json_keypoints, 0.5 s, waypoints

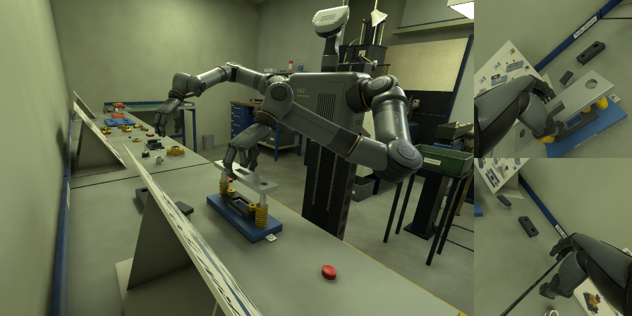R 564 -388 1037, 2 0 -100, 96 27 1, 62, tips 16 7 124, 27 86 125, 6 86 125, -13 40 67. L 575 53 999, 0 1 -100, -99 16 0, 48, tips 17 -15 123, 27 -79 125, 6 -80 124, -14 -43 56. Base. Camera 998 480 1232, -65 -69 -31, -73 68 2
{"right": {"points": [562.3, -387.6, 1157.2, 524.6, -398.8, 1036.6, 603.8, -377.0, 1037.8], "thumb": [16.5, 7.0, 123.7], "index": [27.1, 85.5, 125.0], "middle": [5.6, 85.7, 125.2], "ring": [-13.1, 40.1, 66.7]}, "left": {"points": [575.8, 51.8, 1119.1, 541.8, 58.2, 999.3, 608.9, 47.1, 999.0], "thumb": [16.6, -15.0, 123.4], "index": [26.5, -79.4, 124.6], "middle": [5.6, -79.5, 124.5], "ring": [-13.6, -42.8, 56.2]}, "base": [0.0, 0.0, 0.000]}

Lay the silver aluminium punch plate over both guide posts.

{"right": {"points": [562.0, -386.7, 1157.3, 524.3, -398.1, 1036.6, 603.6, -375.9, 1037.9], "thumb": [16.7, 6.7, 123.7], "index": [27.5, 85.6, 125.0], "middle": [5.6, 85.9, 125.2], "ring": [-13.3, 40.2, 65.9]}, "left": {"points": [576.6, 52.3, 1104.9, 550.0, 56.7, 985.0, 602.1, 47.9, 984.8], "thumb": [18.8, -43.0, 117.4], "index": [25.5, -63.9, 122.1], "middle": [5.6, -65.0, 120.5], "ring": [-13.4, -42.0, 57.1]}}
